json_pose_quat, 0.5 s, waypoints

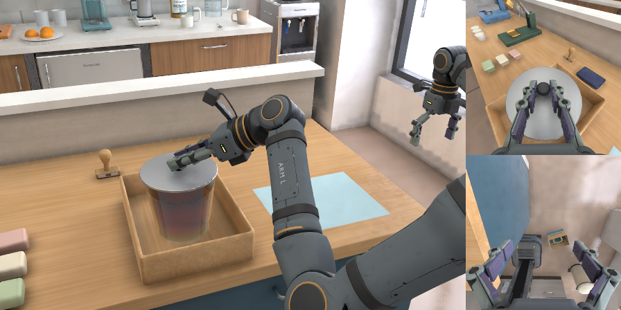R 640 -218 955, 0 0 -100, 0 -100 0, 106. L 559 496 1078, 53 68 -50, 79 -62 0, 24. Camera -190 655 1503, 83 -30 -48, -34 -94 0
{"right": {"position": [0.640, -0.218, 0.955], "rotation": [0.000, -1.000, 0.000, 0.000], "gripper": 0.106}, "left": {"position": [0.559, 0.496, 1.078], "rotation": [0.218, -0.779, -0.380, -0.449], "gripper": 0.024}}

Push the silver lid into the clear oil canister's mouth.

{"right": {"position": [0.641, -0.217, 0.955], "rotation": [-0.001, -1.000, 0.000, 0.001]}, "left": {"rotation": [0.213, -0.786, -0.381, -0.439], "gripper": 0.000}}
